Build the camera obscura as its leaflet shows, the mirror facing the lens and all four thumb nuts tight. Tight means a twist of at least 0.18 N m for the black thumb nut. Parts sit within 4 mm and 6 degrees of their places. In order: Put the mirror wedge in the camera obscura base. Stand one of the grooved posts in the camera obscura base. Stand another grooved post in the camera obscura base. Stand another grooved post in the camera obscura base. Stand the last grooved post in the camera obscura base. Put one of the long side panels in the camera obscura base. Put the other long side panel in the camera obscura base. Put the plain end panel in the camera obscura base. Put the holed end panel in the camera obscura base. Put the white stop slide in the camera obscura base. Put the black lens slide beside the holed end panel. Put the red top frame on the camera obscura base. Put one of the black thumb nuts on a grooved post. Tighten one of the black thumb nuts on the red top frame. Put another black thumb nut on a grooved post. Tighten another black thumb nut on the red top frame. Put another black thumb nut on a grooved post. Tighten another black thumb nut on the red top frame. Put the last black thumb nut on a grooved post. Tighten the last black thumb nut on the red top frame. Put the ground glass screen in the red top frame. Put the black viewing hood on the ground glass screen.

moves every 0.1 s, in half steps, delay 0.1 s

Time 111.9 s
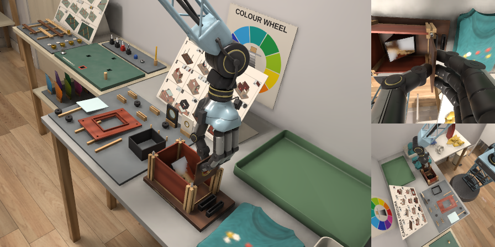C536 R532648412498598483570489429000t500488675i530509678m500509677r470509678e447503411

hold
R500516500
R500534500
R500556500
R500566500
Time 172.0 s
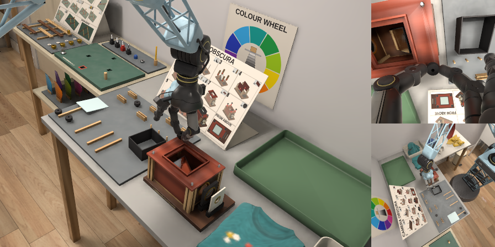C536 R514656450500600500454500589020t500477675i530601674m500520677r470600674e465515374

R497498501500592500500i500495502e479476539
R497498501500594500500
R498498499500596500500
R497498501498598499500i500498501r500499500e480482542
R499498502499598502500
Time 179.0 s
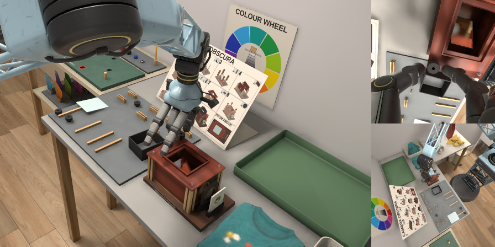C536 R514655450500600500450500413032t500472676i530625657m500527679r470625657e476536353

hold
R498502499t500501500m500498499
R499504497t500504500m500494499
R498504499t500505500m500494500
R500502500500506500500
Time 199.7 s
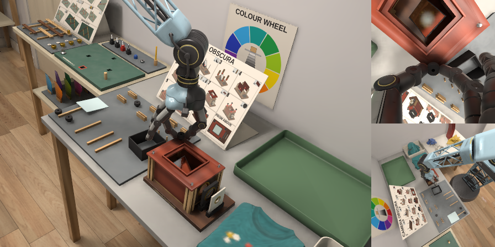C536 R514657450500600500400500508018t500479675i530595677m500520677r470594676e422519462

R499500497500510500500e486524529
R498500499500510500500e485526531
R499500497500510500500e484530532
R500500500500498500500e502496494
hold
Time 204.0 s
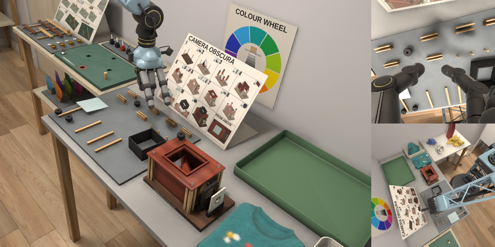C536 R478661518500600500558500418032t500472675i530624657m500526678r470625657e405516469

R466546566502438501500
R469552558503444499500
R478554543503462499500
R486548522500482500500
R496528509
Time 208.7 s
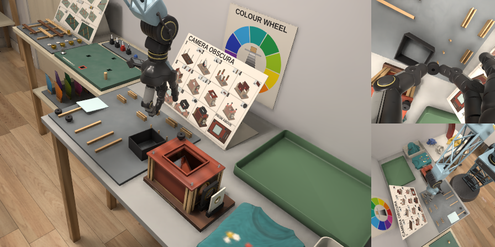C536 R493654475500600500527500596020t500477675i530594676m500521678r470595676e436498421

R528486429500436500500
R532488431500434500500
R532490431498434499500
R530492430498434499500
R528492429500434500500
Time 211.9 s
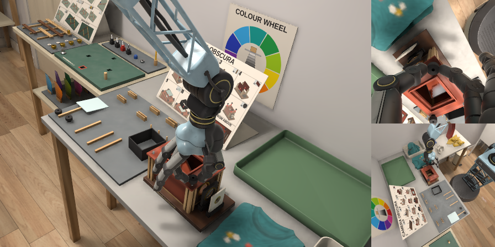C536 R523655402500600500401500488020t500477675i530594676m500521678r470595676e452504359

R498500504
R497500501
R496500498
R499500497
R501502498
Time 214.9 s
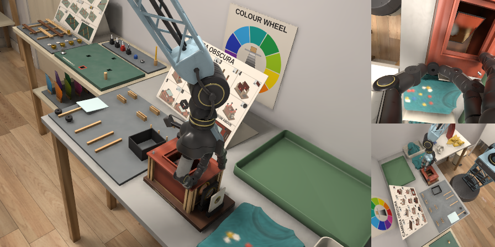C536 R522656402500600500575499567020t500477675i530594676m500521678r470595676e447498394

R497500501500600500500
R497500501499602502500
R497500501499602502500
R497500501500600500500
R498500499500600500500
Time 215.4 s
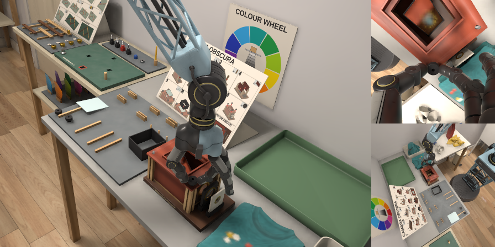C536 R522656402500600500597500477020t500477675i530594676m500521678r470595676e445500407

R499500502500600500500
R499500502500600500500
R497500501500602500500
R498500499499600502500
R498500499499596502500
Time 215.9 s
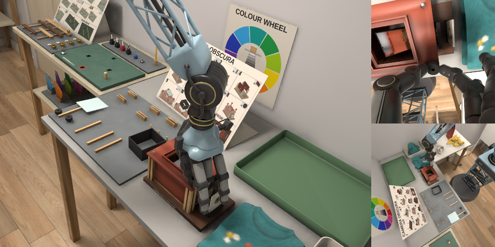C536 R522656402500600500536500407020t500477675i530594676m500521678r470595676e443504420

R498500499500596500500
R499500502500596500500
R499500502500596500500e493528558
R500500500500596500500
R500500500498596499500
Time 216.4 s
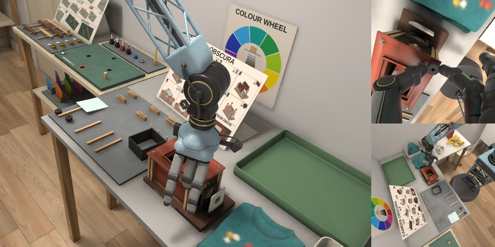C536 R522656402500600501448501414020t500477675i530594676m500520678r470595676e441510434

R500500500500594500500
R500500500500592500500
R500500500500592500500
R500500500499590502500
R500500500500564500500
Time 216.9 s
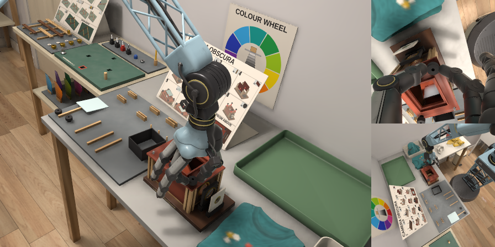C536 R522656402501600500402501478020t500477675i530594676m500520678r470595676e440516444

R500500500500526500500
hold
R500500500500500500500
hold
Rm500488496
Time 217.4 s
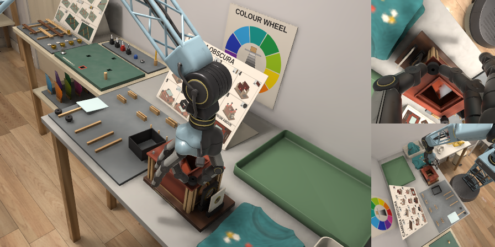C536 R522656402500600500400500507020t500477675i530594676m500520678r470595676e440519448

Rt500503499m500494498
R498498499t500499500m500500501
R498498499500474500500m500501500
R500498500500436500500
R500500500500414500500t500499500m500501500
R500500500500408500500t500498500m500502500
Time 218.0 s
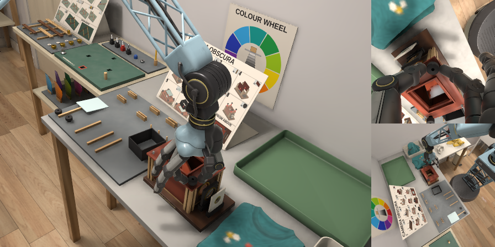C536 R522655402500600500403500476024t500475675i530594676m500522678r470595676e440517445

R497498501500408500500t500497500m500503500
R499498502500406500500
R500498500500406500500i500514493r500513493
R500498500500406500500i500517491m500502500r500517491e505478458
R500498500500404500500t500499500i500517490r500517490
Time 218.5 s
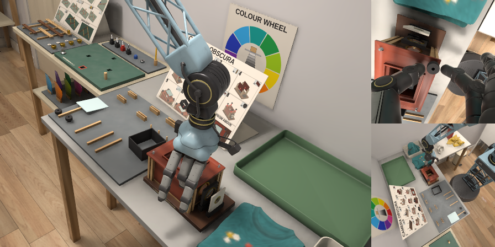C536 R522655402500600500466500406030t500472676i530605671m500525678r470605671e442508430

R497500501500402500500i500516489r500516489
R500498500500402500500i500514490r500513490
R498498499500402500500i500511492r500510492
R500500500500402500500
R498500499502400501500i500502498
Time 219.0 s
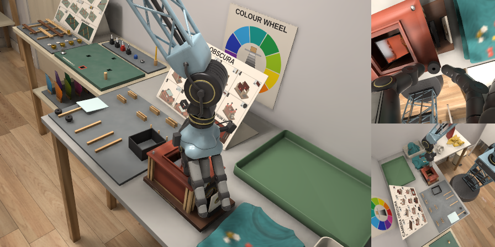C536 R522655403500600500548499412032t500472676i530623658m500527678r470623659e443503420

R501500498502400501500
R501498498500402500500r500501499
R500500500500402500500i500503497
R500500500500400500500
R501500498500400500500
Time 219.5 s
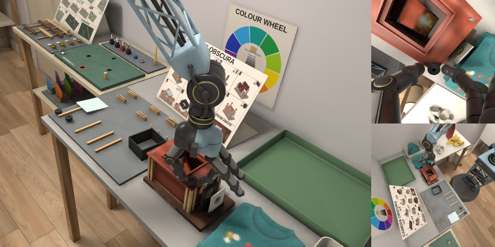C536 R522655402500600500600500498032t500472676i530622659m500527678r470624657e445499404

R500500500500400500500
R500500500500402500500
R499500497502402501500
R498500499502398501500
R500498500500396500500
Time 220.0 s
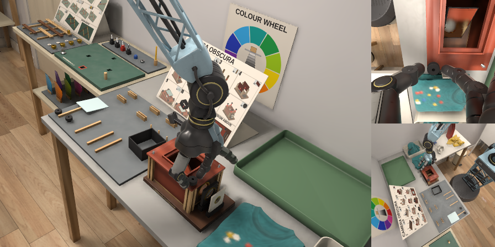C536 R522655402500600500559500581032t500472676i530622659m500527678r470624657e447498391

R500498500500398500500
R500500500500400500500
R500500500500402500500
R500500500500402500500
R500500500500400500500
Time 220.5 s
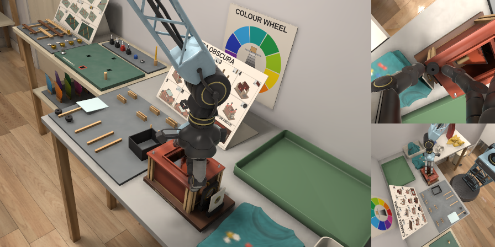C536 R522655402500600500477500597032t500472676i530622659m500527678r470624657e449499381

R500500500500400500500
R500500500500402500500
R500500500500402500500
R500500500500400500500
R500500500500400500500
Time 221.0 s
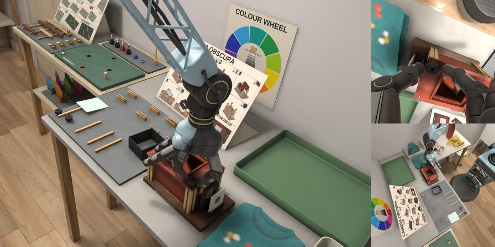C536 R522655402500600500407501538032t500472676i530622659m500527678r470624657e451501368

R500500500500402500500
R500500500500402500500
R500500500502424501500
R500500500502464501500
R499500502500492500500
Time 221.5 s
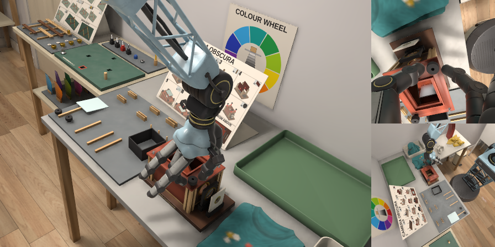C536 R522655402500600500410500457032t500472676i530622659m500527678r470624657e453506354

hold
hold
R499502497t500503500i500503497m500496500
R498504499t500506500m500495500
R500504500t500509500m500495500e504508484
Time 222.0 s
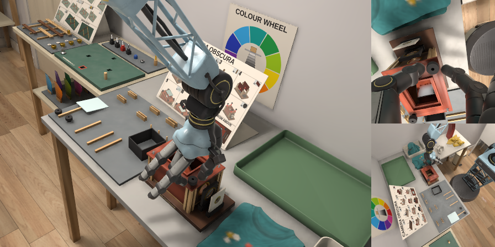C536 R522655402500600500410500457029t500473676i530622660m500525678r470624657e453506355

R500502500500506500500t500504500i500503497m500495500e505510483
R500502500500540500500t500498500m500495500
R498502499500576500500t500502499m500497499
R499500502500596500500t500507498i500501499m500492497r500496503
R500500500500600500500t500511497i500497502m500487495r500493506
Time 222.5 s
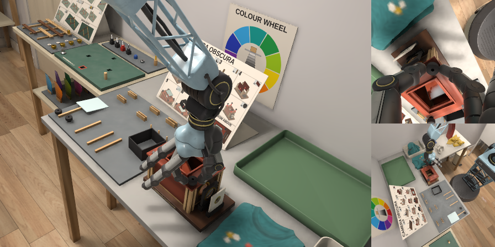C536 R522656402500600500400500504022t500475676i530621661m500521678r470624658e453504359

R500500500500602500500t500512497i500494505m500486495r500492506
R500500500500602500500i500493505r500492506
R500500500500600500500i500495504r500492506
R497500501500600500500i500496503r500492505
R498500499500600500500i500494504r500492505
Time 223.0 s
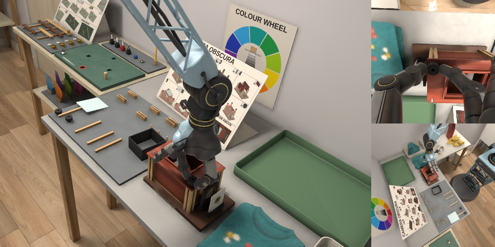C536 R522656402501600500447500585020t500477676i530611668m500521678r470612667e451500372

R500500500500600500500i500497502r500492505
R500500500499600502500r500492505
R499498502499600502500i500499501m500485494r500492504
R497500501500600500500i500498501r500491504
R497500501500600500500i500499501r500493504
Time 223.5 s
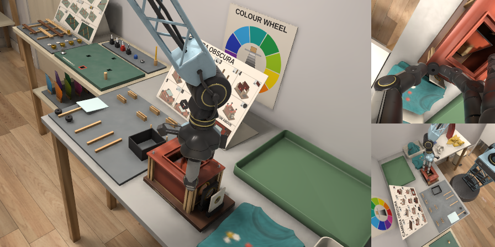C536 R522656402500600500538500592020t500477676i530607671m500521678r470599674e449499385

R500500500500600500500
R500500500500600500500i500499501
R498500499500600500500i500500499
R500500500500600500500
R500500500499600502500
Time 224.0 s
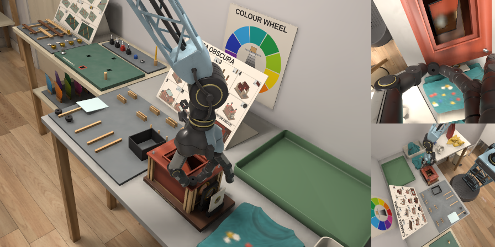C536 R522656402500600501598500522020t500478676i530603673m500521678r470595677e447499397

R500500500499600502500
R500500500498600499500
R500500500498600499500
R500500500500600500500
R498500499500600500500
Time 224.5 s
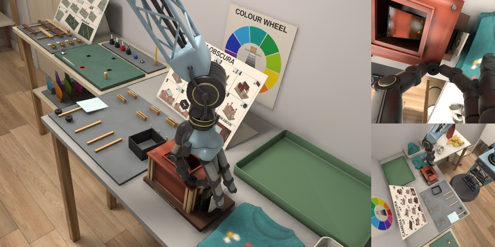C536 R522656402500600500574500433020t500477676i530601675m500521678r470595677e445501411

R498500499500600500500
R498500499500600500500
R500498500500602500500
R498500499500600500500
R500500500500596500500
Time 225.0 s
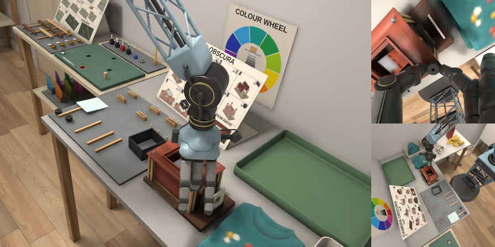C536 R522656402500600501487501401020t500477676i530601675m500521678r470595677e443505424

R498500499499596502500
R500500500499596502500
R500500500498596499500
R498498499498594499500
R498500499500592500500
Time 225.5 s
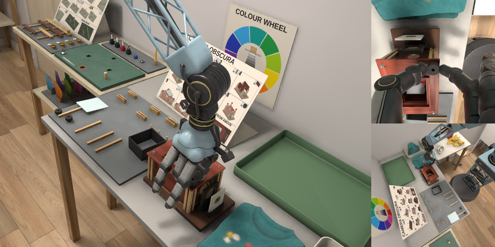C536 R522656402501600500419501442020t500477676i530601675m500521678r470595677e442510435

R498500499500590500500e495540559
R498500499500588500500
R500500500500568500500
R499498497500532500500
hold
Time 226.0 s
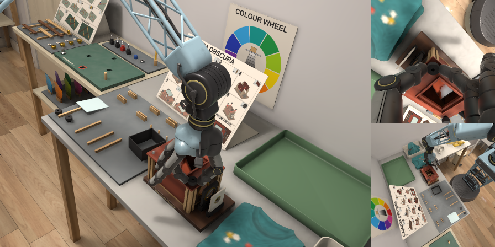C536 R522656402501600501401501512020t500477676i530601675m500520678r470595677e440519448

R500500500
Rt500510496i500507496m500486496
R500498500t500505498i500504498m500493498
R500496500t500499500i500499500m500499500
R498496499500478500500i500497502m500500499
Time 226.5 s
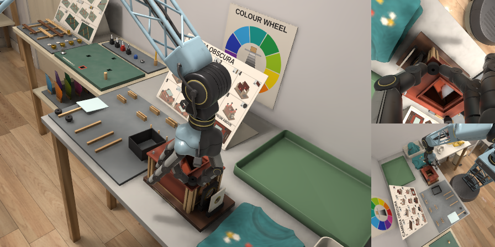C536 R522656402501600500401501512021t500477676i530604673m500521678r470595677e440519448

R498496499500442500500t500499500m500500499
R500496500500416500500t500499500m500501500
R500498500500408500500t500499500i500501499r500502499
R499500502500408500500t500495499i500505497m500505500r500507496
R500498500500408500500i500512492r500517491
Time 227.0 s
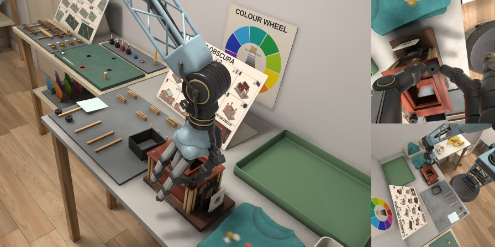C536 R522655402500600500413501450025t500474677i530601674m500523678r470596676e441513440

R500498500500406500500t500497500i500512492m500503500r500520488
R500498500500404500500t500499500i500514489r500516489
R500498500500404500500r500510492
R500498500500404500500i500508493r500509492e505482458
R500498500500404500500i500506495r500507494
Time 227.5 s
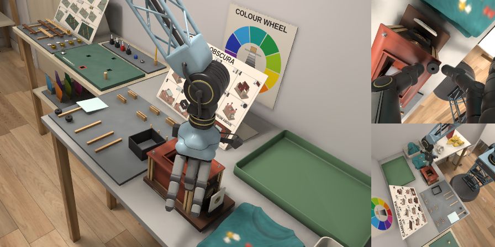C536 R522655402500600500495500400033t500471676i530615665m500526678r470620661e442505425

R500500500500404500500r500505496
R501500498500402500500
R498500499500400500500i500505496
R497500501500400500500i500505496
R498500499500400500500i500505496
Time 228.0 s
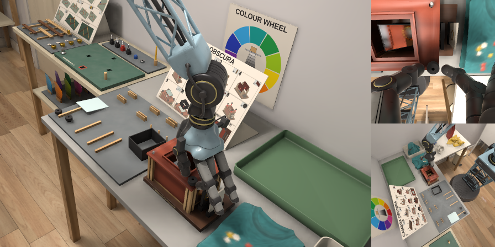C536 R522655402500600500578499437033t500471676i530619662m500526678r470625657e444501412

R500500500502400501500i500505495
R500498500500400500500
R501498498500402500500i500504496
R498500499500400500500i500503497
R500500500500400500500i500503497
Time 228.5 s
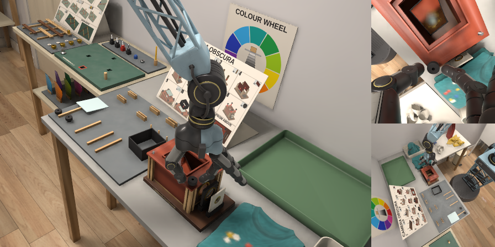C536 R522655402501600500596500528033t500471676i530620661m500526678r470625657e446499399

R500500500500400500500
R500500500499400502500i500503497
R499500497499400502500i500503497
R499500497500400500500i500503497
R498500499502400501500i500503497
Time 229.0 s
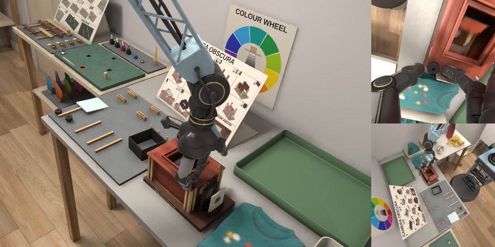C536 R522655402500600499532500595033t500471676i530617663m500526678r470625657e448498386

R500500500502400501500i500504497
R502500501500402500500
R499500502500402500500
R499500502500400500500i500505496
R500500500500400500500i500505496
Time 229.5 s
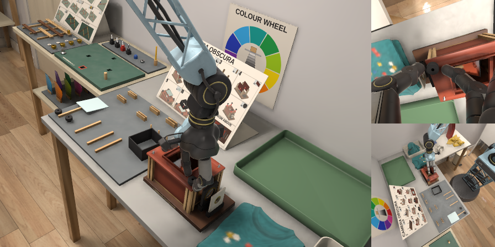C536 R522655402500600500450500586033t500471676i530620661m500526678r470625657e450499376

R500498500500400500500i500504496
R500500500500400500500
R500500500502400501500i500503497
R500500500502400501500i500503497
R500500500500402500500
